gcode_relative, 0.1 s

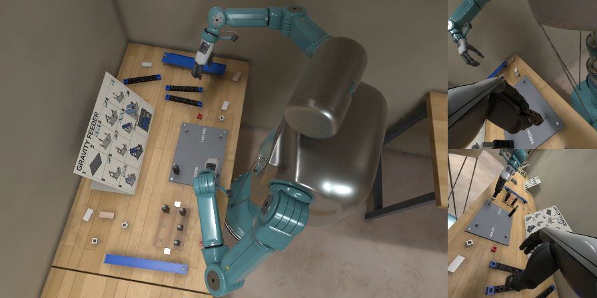R 482 -277 220, 0 0 -100, 22 98 0, 60, tips 15 9 125, 21 84 126, 4 84 125. L 284 106 136, 1 4 -100, -24 97 3, 16, tips 16 -30 124, 21 -60 125, 4 -60 125. Base. Camera 170 419 1282, 9 -35 -93, -93 -37 5

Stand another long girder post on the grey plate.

T1 G91 G1 X0.0 Y0.0 Z0.0 A0.0 B0.0 C0.0 S59.7
T2 G91 G1 X0.0 Y-4.2 Z-10.5 A0.1 B0.1 C-0.4 S0.7
